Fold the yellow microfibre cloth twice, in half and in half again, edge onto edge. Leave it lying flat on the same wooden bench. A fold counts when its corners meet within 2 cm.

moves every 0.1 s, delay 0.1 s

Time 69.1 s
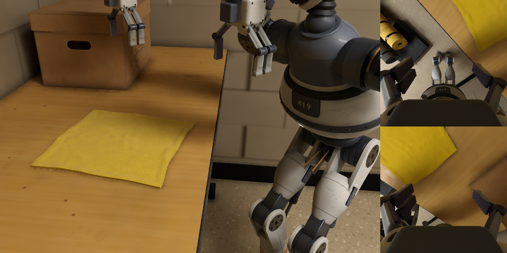C527 R456569515500600500441500580120e521512497 L528564443500600500440500580120e587511410

hold
R501501500
R502506498499501498500
R505514494496503495500e495500504
R510523489494506491500e492500508
R516529484492508487500e490501510
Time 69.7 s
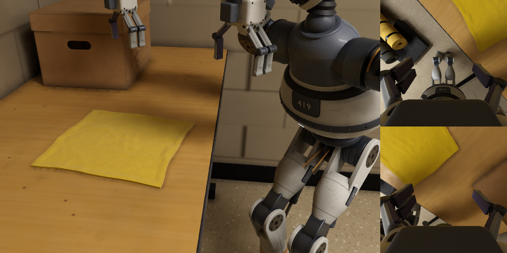C527 R457572514503600498442503582120e520512498 L528564443500600500440500580120e587511410

R522534479491509483500e487502513
R529537474489510479500e485502516
R538537468489511476500e483503518
R546533462489511472500e483503520
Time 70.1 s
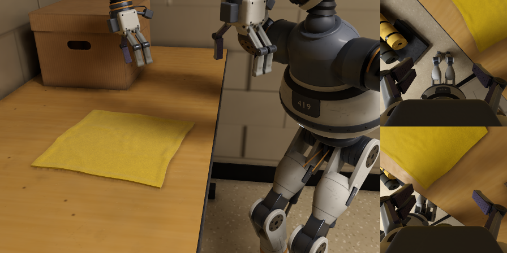C527 R466586505525595483457526586120e515513502 L528564443500600500440500580120e587511410

R555526457490511468500e481505523
R563516458493509465500e480506526
R567506467501504464500e481508526
R570499483511497466500e481510526
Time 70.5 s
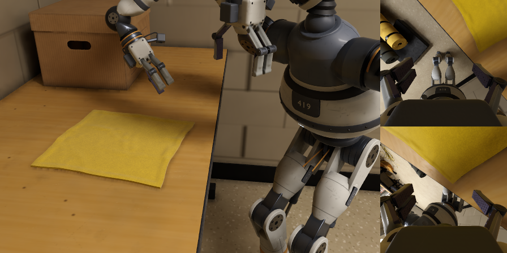C527 R492598486563569465492551586120e506516514 L528564443500600500440500580120e587511410

R566497501522490472500e481512525
R556495515528484481500e482513524
R543495521529481491500e483514523
R529496523527481502500e485514523
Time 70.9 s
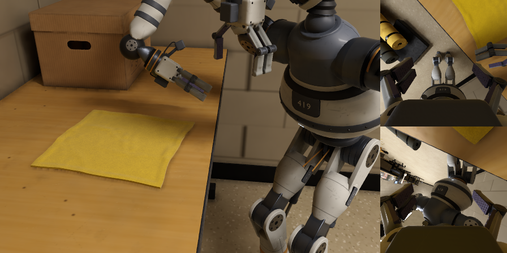C527 R516597486586550491494527596120e501519521 L528564443500600500440500580120e587511410

R516497521524483512500e487514525
R504500516519487521500e489514525
R494502509513492527500e490514525
R486501502507498531500e492513524
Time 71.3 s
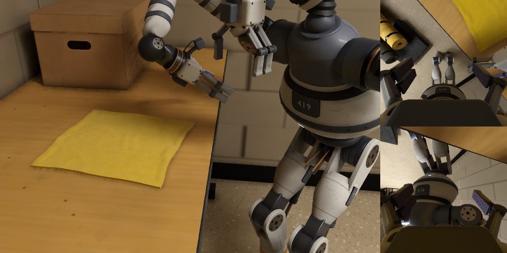C527 R524596494576558530471489595120e496525530 L528565443500600500440500580120e587512410

R479499495501503534500e494512524
R476497490496508534500e495512523
R475493486493512531500e496511521
R475490484491515528500e497510519
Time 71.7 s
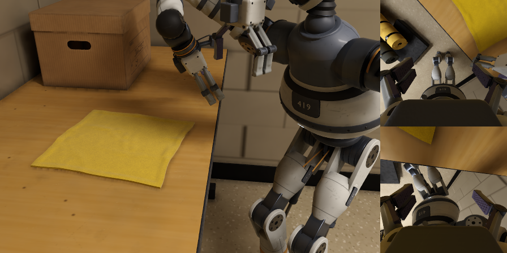C527 R515596492538587530487473595120e493531542 L528564443500600500440500580120e587511410

R475487484489516524500e498509517
R478486486488516520500e499508516
R482486488489514516500e500507513
R486488491491511513500e500505509
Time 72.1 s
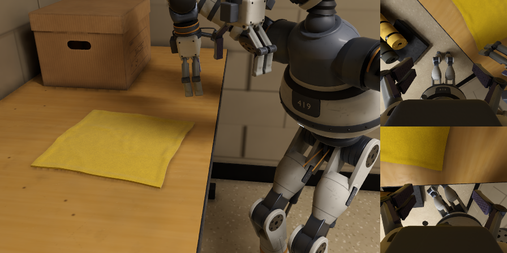C527 R505590486511599509517489598120e493534549 L528564443500600500440500580120e587511410

R490490493493507509500
R494494496496504505500
hold
hold
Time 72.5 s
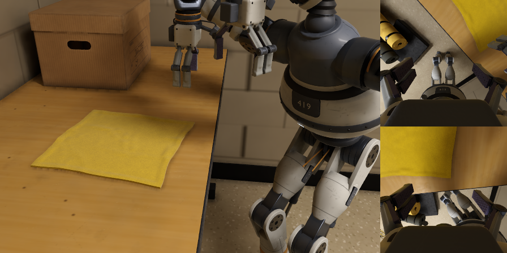C527 R501587483500600501527499596120e493534550 L528564443500600500440500580120e587511410

R501501500500500500460 L499500500500500500460
R500502501500500500460e497506500 L495500500500502500460
R500503501500500500460 L489501499500504500460e489508498
R500505500e495509500 L484502497500505500500e483513496
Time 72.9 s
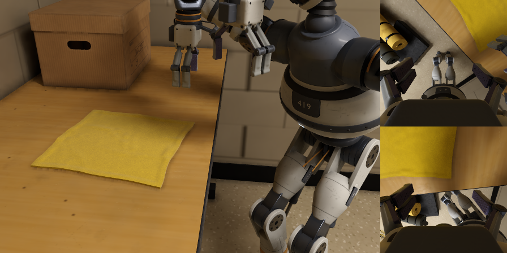C527 R501587484500600500527500596109e492536550 L525565443500600500442500582114e584513410

R500506499500500499460 L481503496500506501460e481515496
R500507500500500499460 L479504496500508501460e480516498
R500507500500500500462 L477504495500509501462
R500507500 L475506494499510501500
